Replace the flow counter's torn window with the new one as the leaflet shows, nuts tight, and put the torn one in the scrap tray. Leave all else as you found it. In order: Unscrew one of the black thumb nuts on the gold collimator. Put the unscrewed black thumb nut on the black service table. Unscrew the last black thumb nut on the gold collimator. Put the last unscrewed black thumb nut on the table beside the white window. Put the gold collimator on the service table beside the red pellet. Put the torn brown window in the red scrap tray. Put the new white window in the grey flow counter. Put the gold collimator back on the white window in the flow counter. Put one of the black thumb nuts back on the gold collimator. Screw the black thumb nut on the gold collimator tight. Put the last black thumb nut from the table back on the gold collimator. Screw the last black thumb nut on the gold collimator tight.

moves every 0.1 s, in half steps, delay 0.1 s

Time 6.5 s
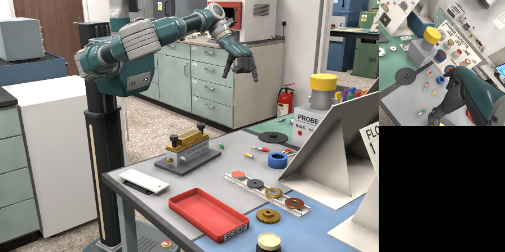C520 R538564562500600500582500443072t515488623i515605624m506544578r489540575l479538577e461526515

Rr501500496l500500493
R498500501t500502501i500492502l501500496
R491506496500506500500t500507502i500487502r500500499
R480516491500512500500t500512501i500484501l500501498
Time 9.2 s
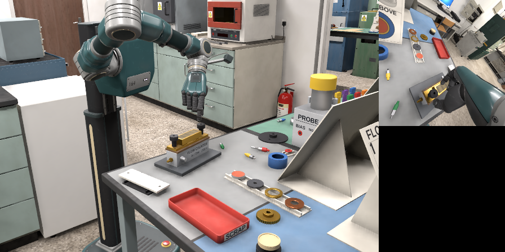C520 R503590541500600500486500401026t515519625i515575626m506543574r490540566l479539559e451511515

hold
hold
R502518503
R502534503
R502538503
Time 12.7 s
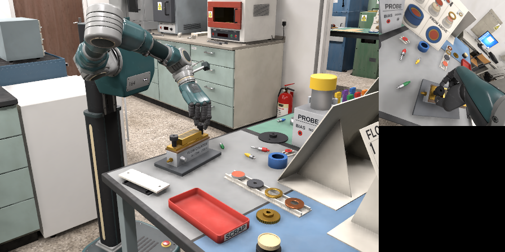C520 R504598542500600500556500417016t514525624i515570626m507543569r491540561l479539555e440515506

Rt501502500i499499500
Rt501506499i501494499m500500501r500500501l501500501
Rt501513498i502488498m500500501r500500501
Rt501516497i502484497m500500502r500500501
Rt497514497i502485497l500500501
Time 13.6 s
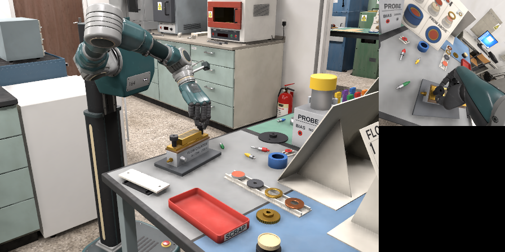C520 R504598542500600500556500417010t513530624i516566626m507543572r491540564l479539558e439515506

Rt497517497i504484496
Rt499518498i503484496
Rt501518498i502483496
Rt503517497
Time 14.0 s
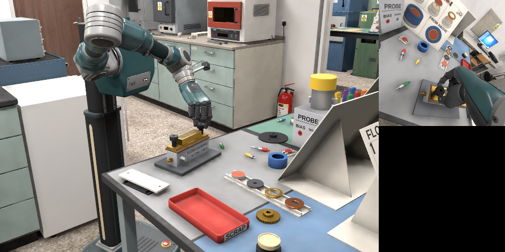C520 R504598542500600500556500417006t505533625i524563626m507543572r491540564l479539558e439515506

Rt496502499i502497499
Rt495499500i503501500
Rt495498500i503502500
Rt501495500i499504500
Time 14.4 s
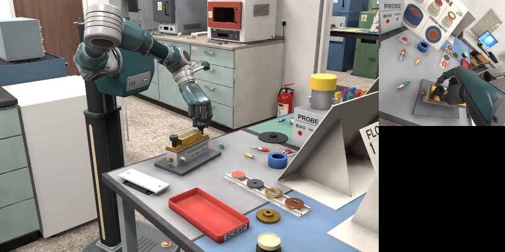C520 R504598542500600500556500417002t499535624i530561626m507543572r491540564l479539558e439515506

Rt508493500i492507500
Rt515492500i486508500
Rt515494500i486505500
Rt510500499i492499499r500500501
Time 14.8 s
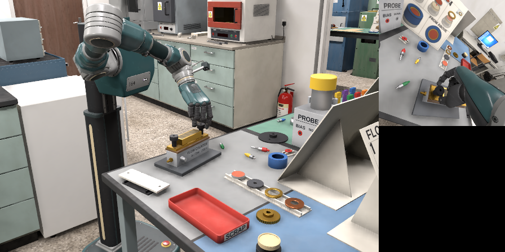C520 R503598542500600500556500417012t506529625i523568626m507543572r491540564l479539558e439515506

Rt505509498i498491498
Rt502515497i502485497
Rt498514497i502484497
hold
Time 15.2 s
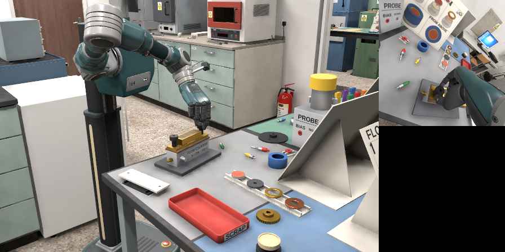C520 R503598542500600500556500417011t515529624i515567625m507543572r491540565l479539558e439515506

Rt497514496i503485496
Rt497515496i504485495
R499500503t497516496i505485495
Rt498517497i505484496
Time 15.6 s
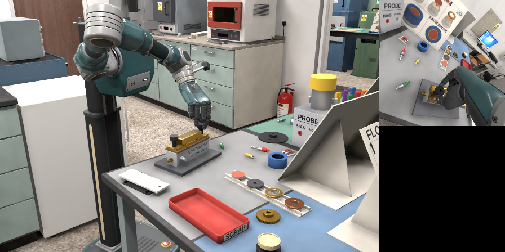C520 R504598542500600500556500417010t511530624i517566626m507543572r491540565l479539558e439515506

Rt499518497
Rt501518498i502484496
Ri500484496
Rt497503500i503496500
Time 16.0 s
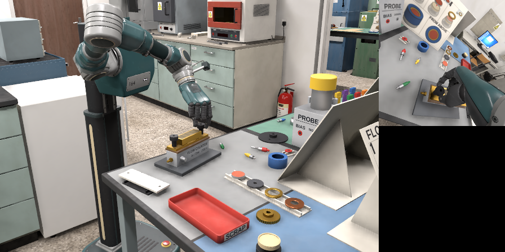C520 R504598542500600500556500417004t503534625i525562626m507543572r491540565l479539558e439515506

Rt496500500i503499500
Rt496498500i504501500
Rt499497499i501503499
Rt505493500i495507500
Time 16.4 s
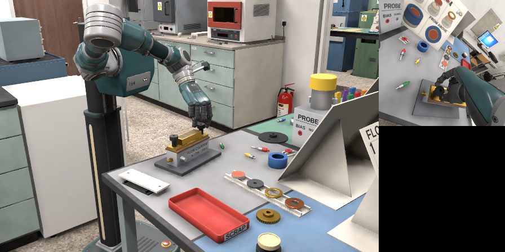C520 R504598542500600500556500417002t498535625i531560626m507543572r491540565l479539558e439515506

Rt513492500i488508500
Rt516492500i485507500
Rt512498499i489501499
Rt506505499i495494499
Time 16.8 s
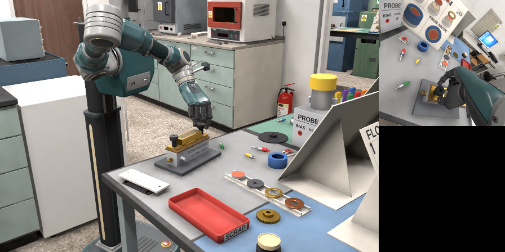C520 R503598542500600500556500417014t510527625i520569626m507543572r491540565l479539558e439515506

Rt502513498i500487498
Rt501516497i502485497
Rt498514496i503485496
Rt497514496
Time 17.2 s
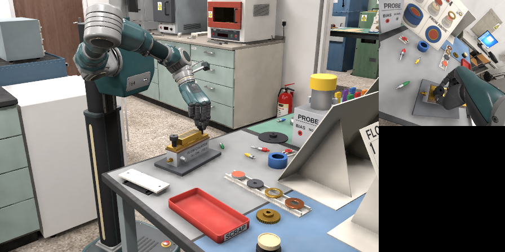C520 R503598542500600500556500417010t515529625i515566626m507543572r491540565l479539558e439515506

Rt497514496i504485496
Rt497515497i504485496
Rt498516497i504484496
Rt499517497i504484496
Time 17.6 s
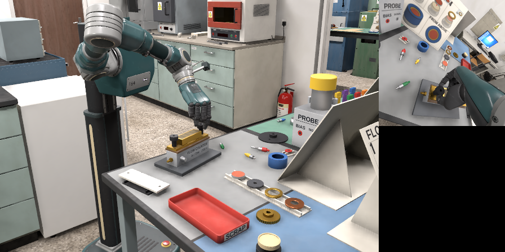C520 R504598542500600500556500417009t510530624i519565626m507543572r491540565l479539558e439515506

Rt500518497i502484495
Rt502518497i501484495
Ri498484495
Rt497502500i503498500
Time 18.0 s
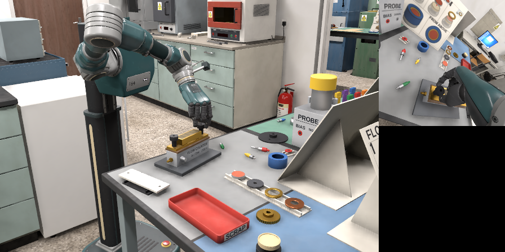C520 R504598542500600500556500417003t503535624i526562626m507543572r491540565l479539558e439515506

Rt495498500i504501500
Rt496497500i503502500
Rt502495500i498505500
Rt510492500i491508500
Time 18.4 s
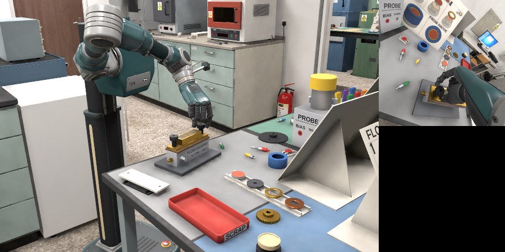C520 R504598542500600500556500417003t498534624i531561626m507543572r491540565l479539558e439515506

Rt516492500i486507500
Rt514495500i487503500
Rt509502499i493497499
Rt504510498i499489498
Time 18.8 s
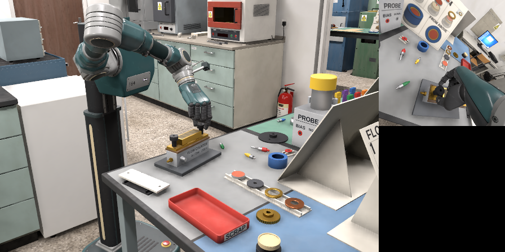C520 R504598542500600500556500417015t512526625i517569626m507543572r491540565l479539558e439515506

Rt501515497i501485497
Rt498515497i502485497
hold
Rt497514496i503485496
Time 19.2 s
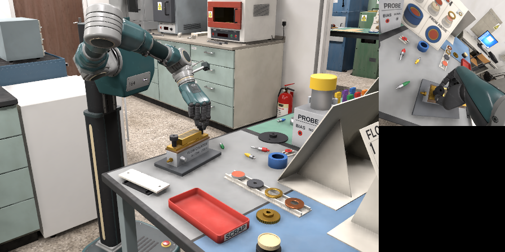C520 R504598542500600500556500417010t515529624i515566626m507543572r491540565l479539558e439515506

Rt497515496i504485495
Rt497516496i505484495
Rt498517497i505484496
Rt499518497i504484496
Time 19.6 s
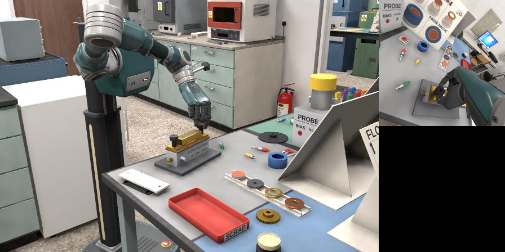C520 R504598542500600500556500417009t509530624i519565626m507543572r491540565l479539558e439515506

Rt501518498i502484496
Ri499484495
Rt497503500i502497500
Rt496500500i504500500
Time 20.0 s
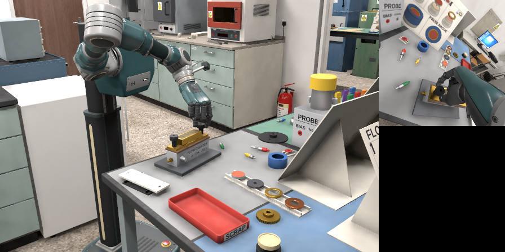C520 R504598542500600500556500417001t502535625i527561626m507543572r491540565l479539558e439515506

Rt495499500i504501500
Rt499496499i500503499
Rt507493500i494507500
Rt514492500i487508500
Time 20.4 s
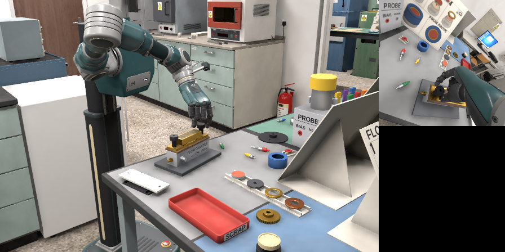C520 R504598542500600500556500417004t497534625i531562626m507544572r491540565l479539558e439515506

Rt516493500i486506500
Rt511499499i490500499
Rt505507498i496492498
Rt502514497i501486498
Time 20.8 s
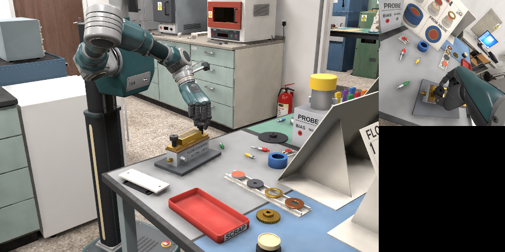C520 R504598542500600500556500417015t514526625i516569626m507543572r491540565l479539558e439515506

Rt501515497i502485497
Rt498514497i502485497
Rt497514496i502485496
Rt497515496i504485496
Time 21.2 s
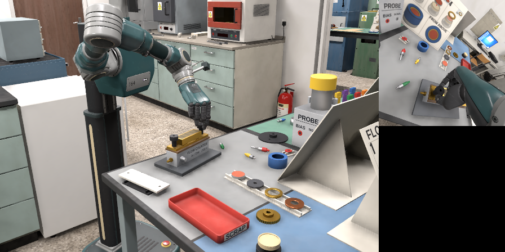C520 R504598542500600500556500417010t514530624i515566626m507543572r491540565l479539558e439515506

Rt497516496i505485495
Rt497517497i505484496
Rt498518497i504483496
Rt500518497i503483496
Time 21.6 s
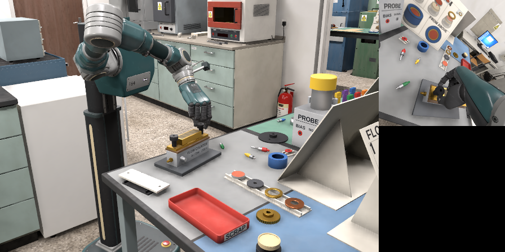C520 R504598542500600500556500417008t507531625i521565626m507543572r491540565l479539558e439515506

Rt502518497i501483495
hold
Rt497501500i503499500
Rt495498500i503502500
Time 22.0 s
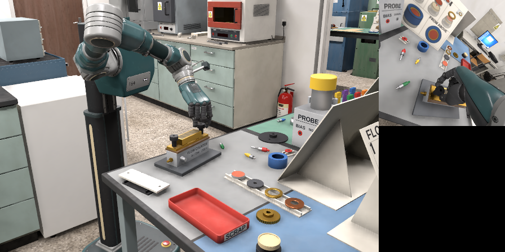C520 R504598542500600500556500417000t501537624i529560626m507543572r491540565l479539558e439515506

Rt497496500i502503500
Rt503494500i496506500
Rt511492500i489508500
Rt516492500i485507500
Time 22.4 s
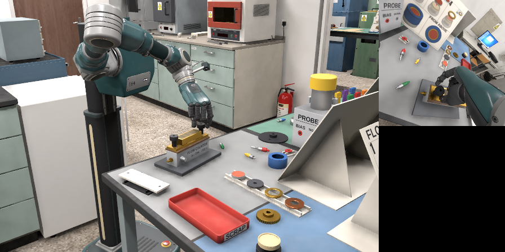C520 R504598542500600500556500417007t500532624i528564626m507543572r491540565l479539558e439515506

Rt513496500i488503500
Rt508504499i495496499
Rt503512498i500488498
Rt502516497i502484497
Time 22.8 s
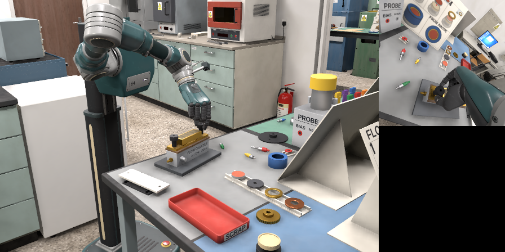C520 R504598542500600500556500417012t515528624i515568626m507543572r491540565l479539558e439515506

Rt498514497i502485497
Ri502485496
Rt497514496i503485496
Rt497515496i504485495
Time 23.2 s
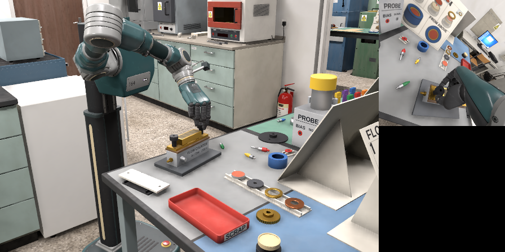C520 R504598542500600500556500417010t513529625i515566626m507543572r491540565l479539558e439515506

Rt497517496i505484495
Rt498517497i505484496
Rt499518497i503484496
Rt502518498i501484496
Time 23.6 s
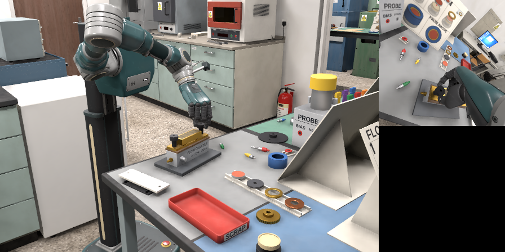C520 R504598542500600500556500417006t505532624i524563626m507543572r491540565l479539558e439515506

Ri499484495
Rt497502500i503497500
Rt495499500i504500500
Rt496498500i503502500
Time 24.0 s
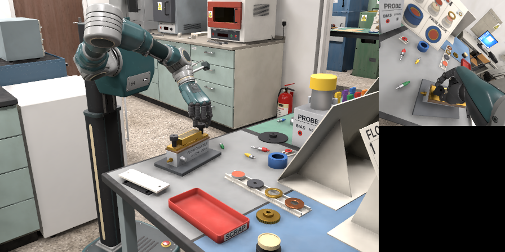C520 R504598542500600500556500417001t500535625i529560626m507543572r491540565l479539558e439515506

Rt501496499i499505499
Rt508493500i492508500
Rt515492500i486508500
Rt515493500i486505500
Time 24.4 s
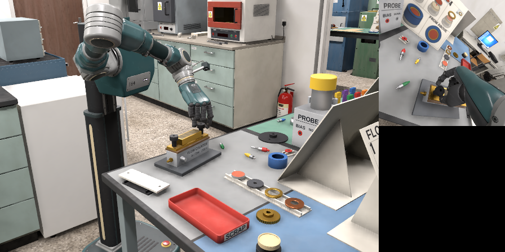C520 R504598542500600500556500417009t503530625i526567626m507543572r491540565l479539558e439515506

Rt510500499i492498499
Rt505509498i498491498
Rt501515497i501485497
Rt498515497i502485497
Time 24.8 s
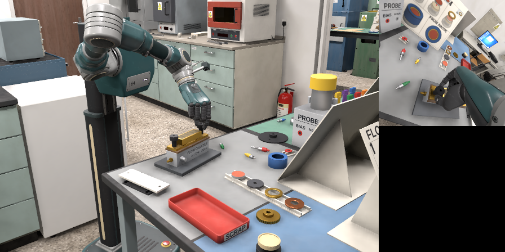C520 R504598542500600500556500417011t515529624i515567625m507543572r491540565l479539558e439515506

hold
Rt497514496i503485496
Rt498515496i504485496
Rt497516496i504484495
